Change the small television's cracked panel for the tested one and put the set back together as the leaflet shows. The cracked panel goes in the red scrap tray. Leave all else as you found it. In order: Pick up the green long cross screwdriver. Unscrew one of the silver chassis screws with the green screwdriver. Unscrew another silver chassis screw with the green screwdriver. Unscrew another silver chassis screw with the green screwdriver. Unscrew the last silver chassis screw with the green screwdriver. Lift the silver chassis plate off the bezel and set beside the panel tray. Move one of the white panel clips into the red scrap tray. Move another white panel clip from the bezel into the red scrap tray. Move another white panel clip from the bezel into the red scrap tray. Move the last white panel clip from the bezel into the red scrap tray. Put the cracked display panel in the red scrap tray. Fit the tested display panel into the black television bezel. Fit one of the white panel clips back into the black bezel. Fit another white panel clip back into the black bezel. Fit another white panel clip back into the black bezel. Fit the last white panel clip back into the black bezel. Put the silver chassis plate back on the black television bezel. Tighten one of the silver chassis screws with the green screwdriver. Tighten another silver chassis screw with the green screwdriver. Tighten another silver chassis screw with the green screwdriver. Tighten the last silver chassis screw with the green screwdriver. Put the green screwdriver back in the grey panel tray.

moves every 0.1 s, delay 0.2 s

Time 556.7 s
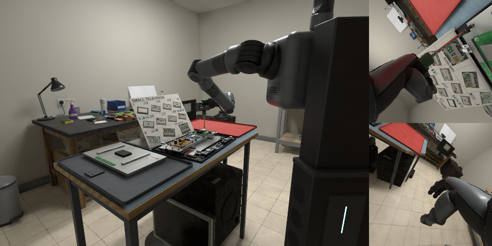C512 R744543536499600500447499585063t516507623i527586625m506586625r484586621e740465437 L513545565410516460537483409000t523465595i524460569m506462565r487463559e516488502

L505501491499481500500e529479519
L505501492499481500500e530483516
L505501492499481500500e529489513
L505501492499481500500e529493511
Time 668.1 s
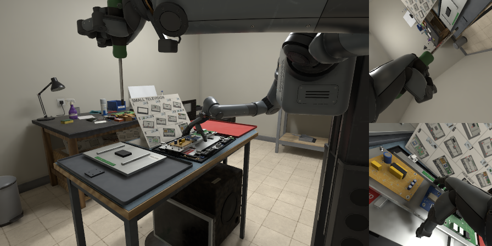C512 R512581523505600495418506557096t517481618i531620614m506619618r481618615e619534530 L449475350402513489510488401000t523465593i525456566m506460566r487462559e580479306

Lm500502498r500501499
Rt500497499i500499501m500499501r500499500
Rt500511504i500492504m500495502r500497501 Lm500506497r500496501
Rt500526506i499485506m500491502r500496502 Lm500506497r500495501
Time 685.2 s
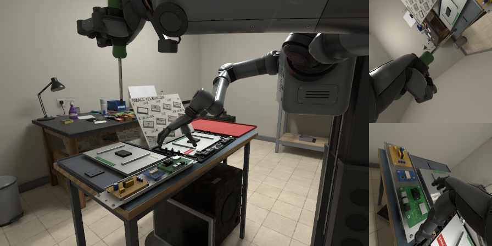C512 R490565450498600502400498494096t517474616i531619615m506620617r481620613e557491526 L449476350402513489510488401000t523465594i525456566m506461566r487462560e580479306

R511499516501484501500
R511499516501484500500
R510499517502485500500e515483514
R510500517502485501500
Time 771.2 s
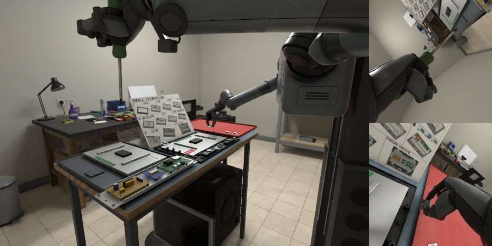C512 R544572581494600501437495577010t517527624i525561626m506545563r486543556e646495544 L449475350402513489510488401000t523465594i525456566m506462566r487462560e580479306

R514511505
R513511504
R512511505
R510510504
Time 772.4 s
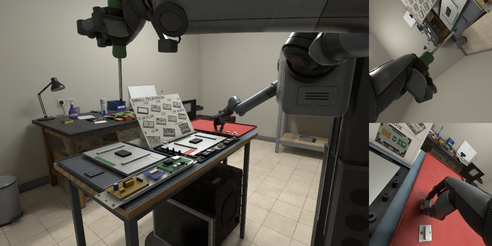C512 R557583586494600501437495578010t517527624i525561626m506545563r486543556e652497541 L449475350402513489510488401000t523465594i525456566m506462566r487462560e580479306

R500501500
R500502500
R500502500
R500502500
hold
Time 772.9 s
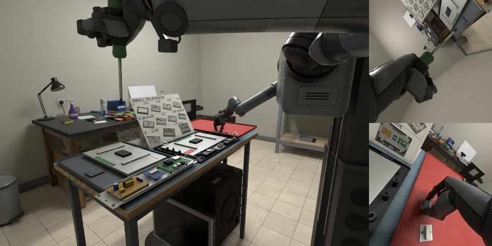C512 R557583586495600501437495578010t517527624i525561626m506545563r486543556e652498541 L449475350402513489510488401000t523465594i525456566m506462566r487462560e580479306

R501501499
hold
hold
Rt501507498i499493497
R500501500t501502499i500497499
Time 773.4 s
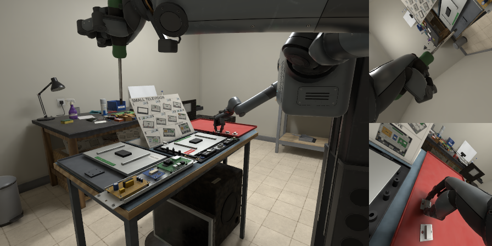C512 R557583586494600501437495578010t516527624i525562626m506545563r486543556e652498541 L449475350402513489510488401000t523465594i525456566m506462566r487462560e580479306

Rt500499500i500501500
Rt500498500
Rt500497500i500501500
Ri500502500
Rt501493500i501506499m500499502r500499502
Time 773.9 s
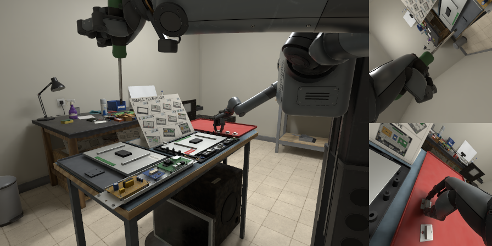C512 R557584586494600501437496578011t516527623i525564626m506545563r486543556e652498541 L449476350402513489510488401000t523465594i525456566m506462566r487462560e580479306

Rt501491500i501508499m500499506r500499505
Ri501505499r500497506
Rt500493501i500502500m500500506r500498506
Ri500499500m500500506r500499505
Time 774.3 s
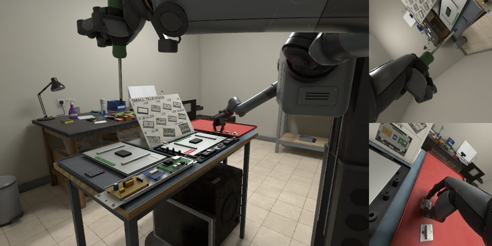C512 R557584586495600501437495578019t517521623i526570625m506544567r487542559e652498541 L449475350402513489510488401000t523465594i525456566m506462566r487462560e580479306

Rm500500505r500500504
Rm500500504
Rt500497500
hold
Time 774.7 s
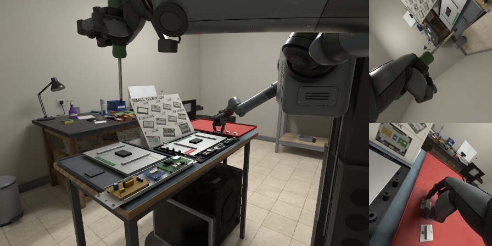C512 R557583586494600501437496578022t517519624i526570625m506544574r487540566e652498541 L449476350402513489510488401000t523465594i525456566m506462566r487462560e580479306

R501500500t500498500
R501497500
R500494500
R500490501t500503500
R500487501t500505500
R500485501t500505500
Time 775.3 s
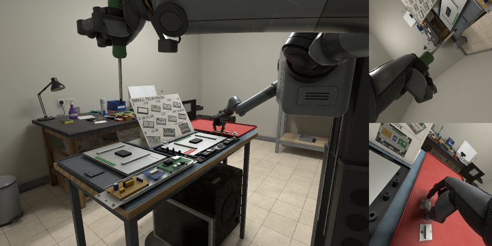C512 R557582586494600501437496578023t517517624i526570625m506544575r487540566e652497541 L449475350402513489510488401000t523465594i525456566m506462566r487462560e580479306

R500486500
R500491500e499488502
R500497500
hold
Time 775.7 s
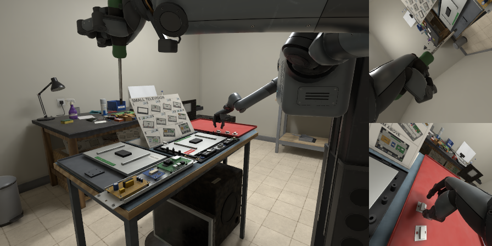C512 R557576586494600501437495578019t517522624i526570625m506544575r487540566e653491541 L449475350402513489510488401000t523465594i525456566m506462566r487462560e580479306

hold
R496496496
R491493489
R484491481
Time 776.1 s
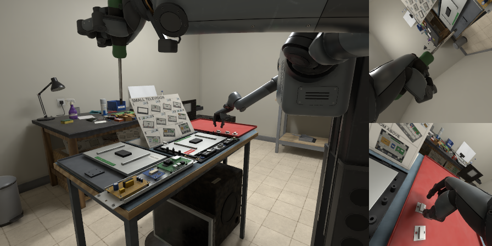C512 R557576586494600501437495578018t517522624i526570625m506544575r487540566e653490542 L449475350402513489510488401000t523465594i525456566m506462566r487462560e580478306

R477490475
R470492470
R466497467
R465500467
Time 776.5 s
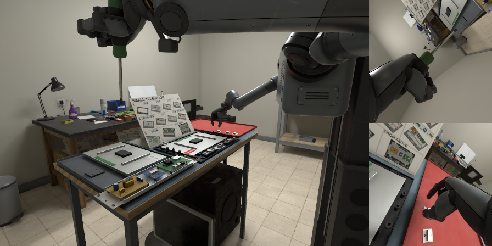C512 R550572578494600502437495578018t517522624i526570625m506544575r487540566e650491543 L449475350402513489510488401000t523465594i525456566m506462566r487462560e580478306

R465501468500499500500
R464501470
R462501470e467528501
R463500469500500499500
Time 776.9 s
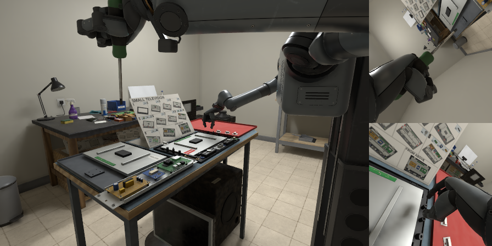C512 R535571564495600502437495578018t517522624i526570625m506544575r487540566e641502544 L449475350402513489510488401000t523465594i525456566m506462566r487462560e580478306

R464499469
R464499468
R464501468
R463502467500499500500
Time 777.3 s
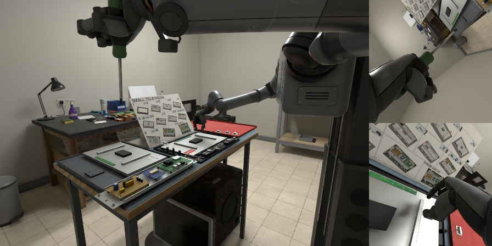C512 R519572551496600502437496578018t517522624i526570625m506544575r487540566e626515544 L449475350402513489510488401000t523465594i525456566m506462566r487462560e580478306

R462502467
R462502469e458512487
R464501471500500500500
R466500472
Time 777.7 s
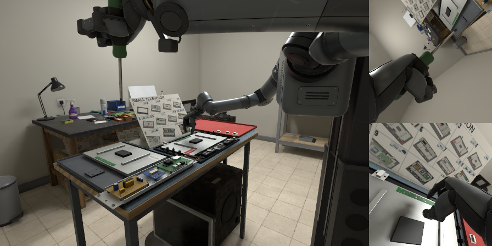C512 R502572536496600502437496577018t517522624i526570625m506544575r487540566e608525539 L449475350402513489510488401000t523465594i525456566m506462566r487462560e580478306

R469501472
R471502478500499500500
R472502485
R473503489
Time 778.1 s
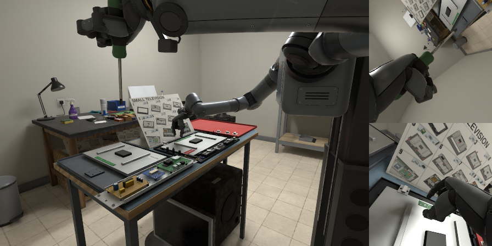C512 R487573524497600502437496577018t517522624i526570625m506544575r487540566e591528531 L449476350402513489510488401000t523465594i525456566m506462566r487462560e580478306

R475504492
R478505494
R483505494
R491505496
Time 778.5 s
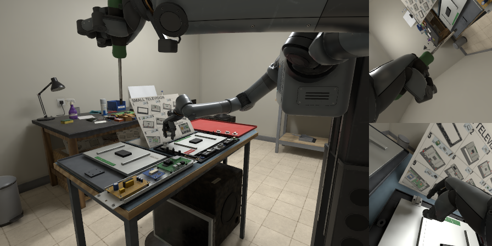C512 R475574518497600502436497577018t517522624i526570625m506544575r487540566e580528525 L449476350402513489510488401000t523465594i525456566m506462566r487462560e580478306

R497505499e497498499
R500504501
R501503501
hold
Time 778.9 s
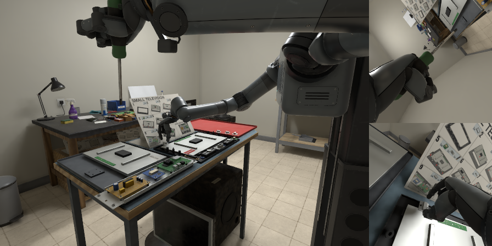C512 R470577516497600502436497577018t517522624i526570625m506544575r487540566e575527522 L449476350402513489510488401000t523465594i525456566m506462566r487462560e580478306

hold
hold
R501502501
R502505501
R501506501
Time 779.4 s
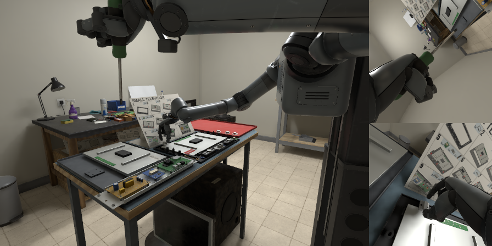C512 R470577517497600502436497577018t517522624i526570625m506544575r487540566e575527522 L449476350402513489510488401000t523464594i525456566m506462566r487462560e580478306

R500505500
R500504500
R500503500
R500503501
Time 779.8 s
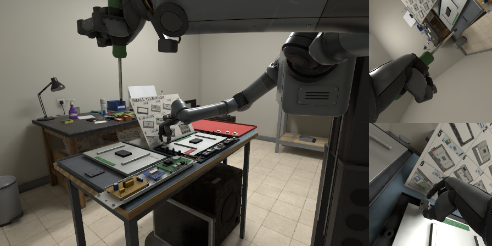C512 R471580517497600502436497577018t517522624i526570625m506544575r487540566e576528521 L449475350402513489510488401000t523464594i525456566m506462566r487462560e580478306

R500503501
hold
hold
Rt500505500i500495500
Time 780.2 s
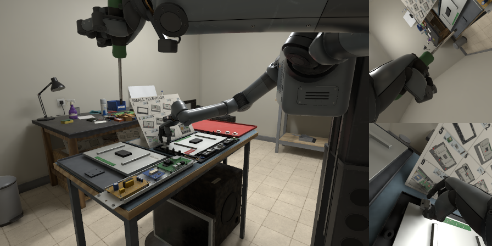C512 R471581517497600502436497577018t517522624i526570625m506544575r487540566e576528521 L449475350402513489510488401000t523464594i525456566m506462566r487462560e580478306

hold
Rt500505500i500495500
Rt500505500i499494500
Rt500505500
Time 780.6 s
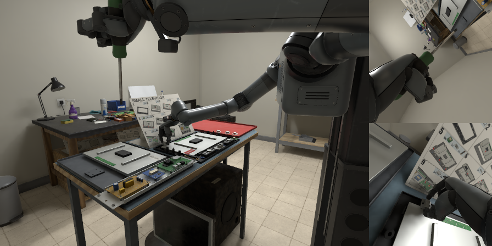C512 R471581517497600502436497577013t517525624i525566625m506544575r487540566e576528521 L449475350402513489510488401000t523464594i525456566m506462566r487462560e580478306

Rt500506500i500499500
Rt500506498i499494498
Rt502515496i499485495m500500497r500501498
Rt502522492i498477491r500500497
Rt503523492i498476490m500500497
Rt503524492i498476490m500500497r500500497
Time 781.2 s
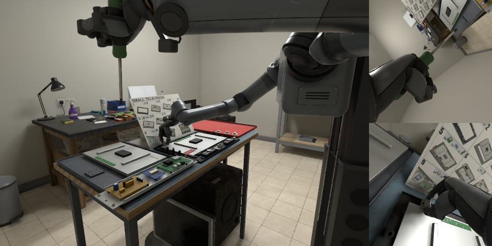C512 R471581517497600502436497577009t516528624i525563625m506544573r487540565e576528521 L449475350402513489510488401000t523465594i525456566m506462566r487462560e580478306

Rm500500497r500500497
R500498500m500500497
R500497500m500500497r500500497
R500495500500500500500
R500496500t506524492m500500497r500501497
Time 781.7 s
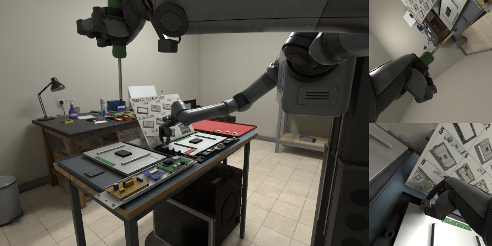C512 R471581517497600502436497577008t516529624i525562625m506544569r487540561e576528521 L449476350402513489510488401000t523465594i525456566m506462566r487462560e580478306

hold
Rm500500497r500501498
hold
hold
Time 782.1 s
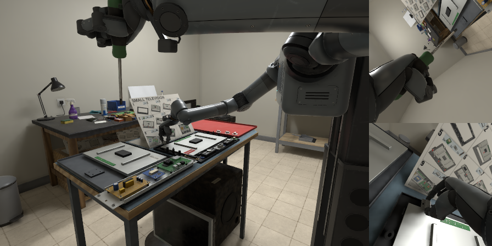C512 R470580517497600502436497577007t515529623i525562625m506544566r487541558e575528521 L449475350402513489510488401000t523465594i525456566m506462566r487462560e580478306

R500498500t506520494i499481492m500501499r500501499
R500497500t506517495i499484494
R501496500t506515496i499486495
R501495500t505513497i499487496r500501500
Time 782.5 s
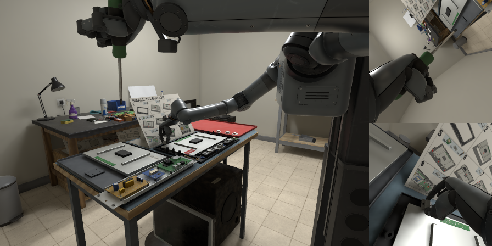C512 R470580517497600502436497577008t515529623i525562625m506544564r487542557e575528521 L449476350402513489510488401000t523465594i525456566m506462566r487462560e580478306

R504493499t504512497i499488496
R507491499t503511497i499489496
R510491500
R513491503t502510498i499489497
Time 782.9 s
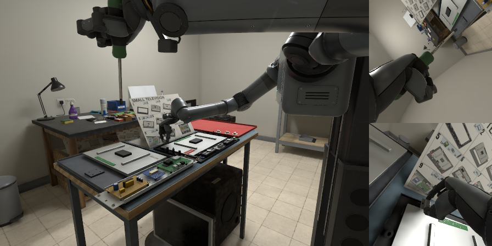C512 R471577517497600502436497577009t517528624i525563625m506545563r486543556e576528522 L449476350402513489510488401000t523465594i525456566m506462566r487462560e580478306

R519492512i499490497
R524495524e525497520
R528498530e529495522
R529499533e532495520
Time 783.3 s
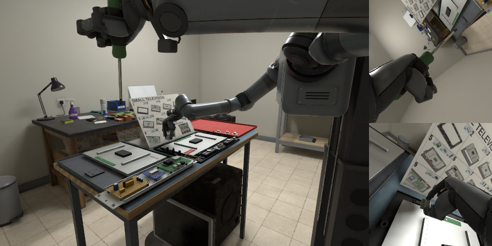C512 R477573519497600502436496577010t517528624i525562625m506545563r486543556e581528526 L449476350402513489510488401000t523465594i525456566m506462566r487462560e580478306

R530499534t503510498i499491497e533494518
R531499535e534492517
R532498535500501500500e535490516
R533498534e536487515
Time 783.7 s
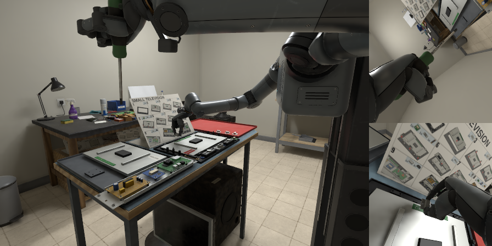C512 R489573533497600502436496577010t517528624i525562625m506545563r486543556e595526535 L449475350402513489510488401000t523465594i525456566m506462566r487462560e580479306

R533500535
R532501535
R531501536
R530500536
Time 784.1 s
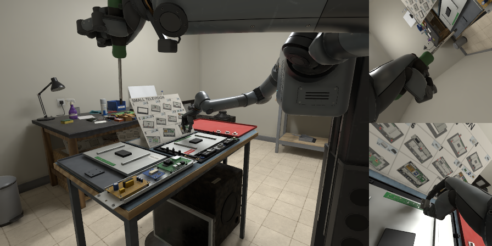C512 R504572548496600502437496577010t517528624i525563625m506545563r486543556e611521541 L449475350402513489510488401000t523465594i525456566m506462566r487462560e580478306

R531500535
R533499534e529475507
R534498535500501500500
R534498536
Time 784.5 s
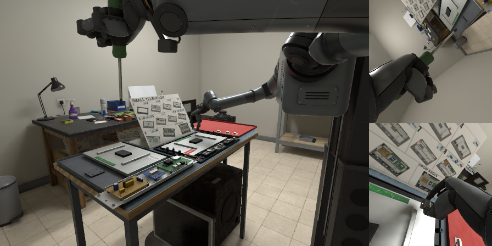C512 R517572564496600502437496577010t517528624i525563625m506545563r486543556e625513545 L449476350402513489510488401000t523465594i525456566m506462566r487462560e580478306

R532500536
R530501536
R525504530
R519507523
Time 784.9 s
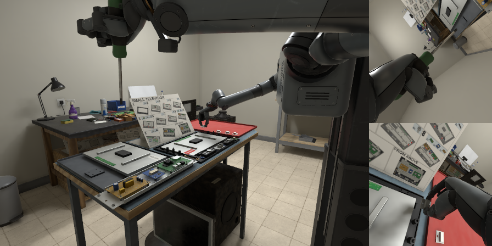C512 R532572579496600502437496578010t517528624i525563625m506545563r486543556e636502546 L449475350402513489510488401000t523465594i525456566m506462566r487462560e580479306

R513510517
R509512512
R508513510t501510497
R509511511
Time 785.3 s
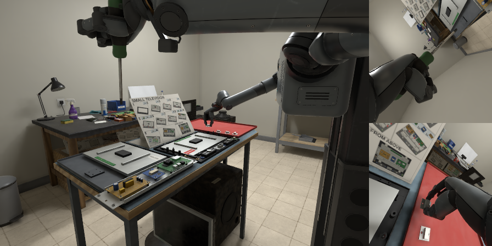C512 R540574590496600501437497578010t517528624i525563625m506545563r486543556e640498546 L449475350402513489510488401000t523465594i525456566m506462566r487462560e580479306

R507510509
R504509506e498502500
R501507503
R500505502
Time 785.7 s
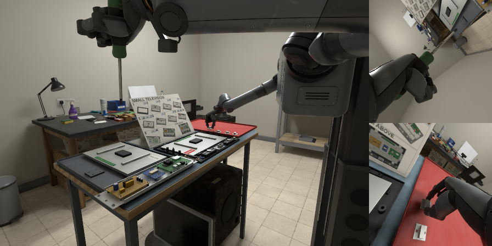C512 R544580595497600501437497578009t516528623i525563625m506545563r486543556e640501545 L449475350402513489510488401000t523465594i525456566m506462566r487462560e580479306

R500505500
R500503500
hold
hold
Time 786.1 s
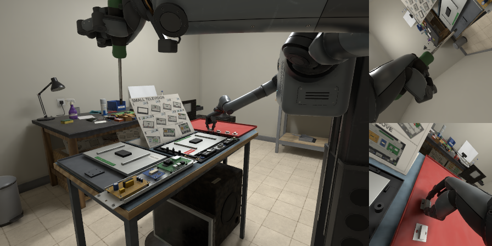C512 R544582596497600502437497578009t516528623i525563625m506545563r486543556e639502545 L449476350402513489510488401000t523465594i525456566m506462566r487462560e580478306

hold
R500501500
R500502500
R500502500
R500502500
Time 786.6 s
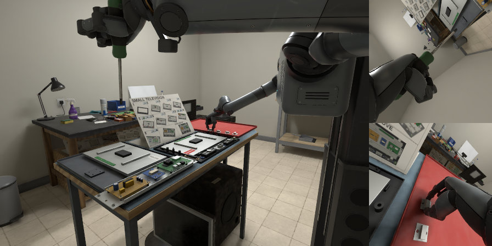C512 R544583596497600502437497578009t516528623i525563625m506545563r486543556e639502545 L449475350402513489510488401000t523464594i525456566m506462566r487462560e580478306

hold
hold
Rt502505500i500495499
Rt500499500i500499500
Ri500501500
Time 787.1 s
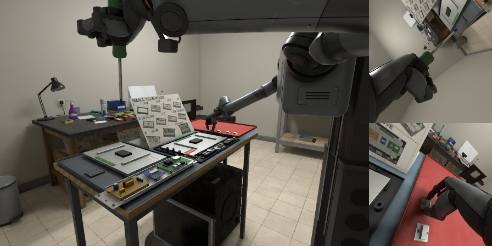C512 R544584596496600502437496578009t516528623i525563625m506545563r486543556e639503545 L449475350402513489510488401000t523465594i525456566m506462566r487462560e580478306

Rt500498500i500501500
Rt500498500i500502500
Rt500497500i500503500
Rt501493500i501506499m500499504r500498504
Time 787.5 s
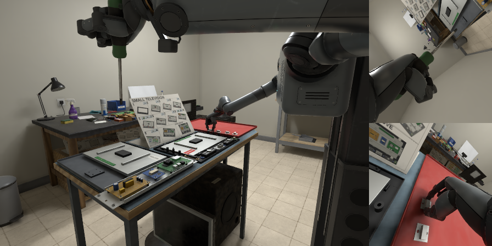C512 R544584596496600502437496578011t516527623i525564625m506545563r486543556e639503545 L449475350402513489510488401000t523465594i525456566m506462566r487462560e580478306

Rt501493500m500500506r500497506
Rt501492500i500503499m500500506r500497507
Ri500501500m500500506r500499506
Rm500500505r500500504
